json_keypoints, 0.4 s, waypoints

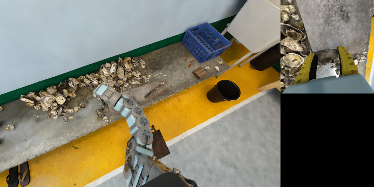R 616 123 71, 1 0 -100, -100 -4 -1, 61. Base. Camera 271 -23 903, 33 -15 -93, -41 -91 0
{"arm": {"points": [614.5, 123.5, 191.0, 656.0, 124.9, 71.4, 575.4, 121.7, 70.6]}, "base": [0.0, 0.0, 0.000]}

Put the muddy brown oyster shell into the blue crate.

{"arm": {"points": [627.6, 124.3, 232.5, 665.5, 125.9, 112.7, 590.5, 122.8, 112.4]}, "base": [0.0, 0.2, 0.000]}
